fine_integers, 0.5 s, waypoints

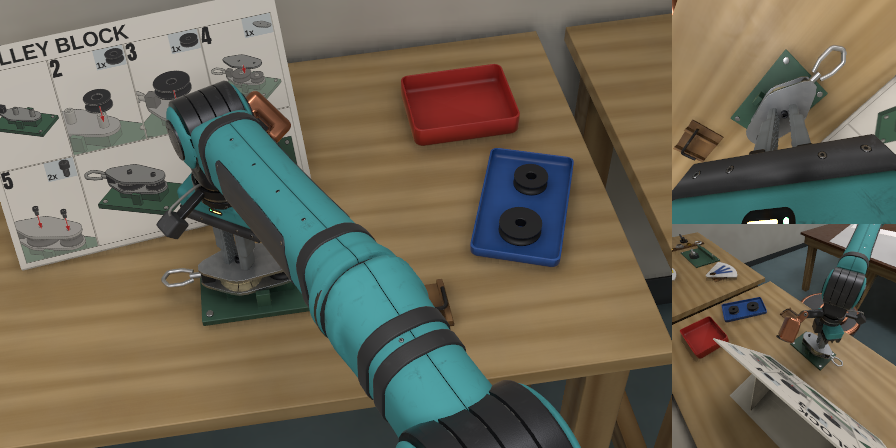R 581 -505 913, 0 0 -100, 99 -17 0, 16. Base. Camera 154 231 1877, 25 -63 -74, -95 -30 -6
58147,-50544,91265,-23983,-20276,-8,1572,0,0,0

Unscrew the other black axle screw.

58162,-50580,91237,-31357,-2087,-57,1572,-5,0,-3
